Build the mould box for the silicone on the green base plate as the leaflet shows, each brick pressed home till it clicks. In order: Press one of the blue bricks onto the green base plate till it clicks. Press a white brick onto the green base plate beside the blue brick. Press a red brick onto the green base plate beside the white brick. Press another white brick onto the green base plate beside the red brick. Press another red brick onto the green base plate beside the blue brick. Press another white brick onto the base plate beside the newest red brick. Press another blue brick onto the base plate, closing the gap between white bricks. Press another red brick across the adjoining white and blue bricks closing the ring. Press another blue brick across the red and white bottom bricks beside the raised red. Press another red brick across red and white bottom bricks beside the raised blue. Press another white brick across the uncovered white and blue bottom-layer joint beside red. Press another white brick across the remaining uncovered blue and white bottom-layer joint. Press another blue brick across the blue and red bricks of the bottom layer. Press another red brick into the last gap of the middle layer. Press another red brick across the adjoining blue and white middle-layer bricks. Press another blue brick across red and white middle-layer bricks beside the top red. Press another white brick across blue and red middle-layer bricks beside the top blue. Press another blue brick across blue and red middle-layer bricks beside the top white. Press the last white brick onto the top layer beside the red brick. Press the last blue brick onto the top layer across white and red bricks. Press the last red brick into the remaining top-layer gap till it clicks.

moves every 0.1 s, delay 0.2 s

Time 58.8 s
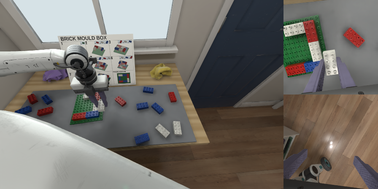C550 R636604228500600500538500408128e617533155 L448615325500600500599500512030e382539296 E522551

L446504502
L453506503500498501500
L464509503e492498481
L476510502
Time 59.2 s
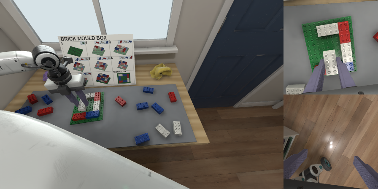C550 R636604228500600500538500408128e617533156 L424616326501600500599499515030e371533277 E522551

L488506502
hold
hold
hold
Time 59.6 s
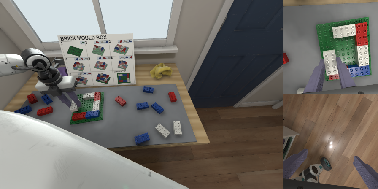C550 R636604228500600500538500408128e617533155 L415619327500600500599500516030e369532271 E522551

hold
L502503500
L503506500
L501509500
L499510500
